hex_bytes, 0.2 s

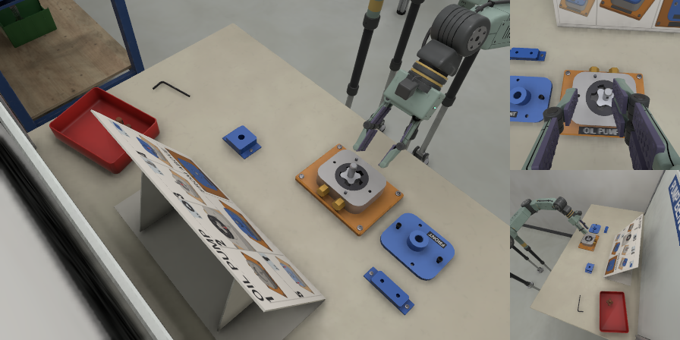R 223 639 489, -48 76 -45, -69 -1 72, 43. Base. Camera 766, -1 82 57, 100 1 0

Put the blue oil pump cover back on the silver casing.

86D5D97F09067986A69AF800800800
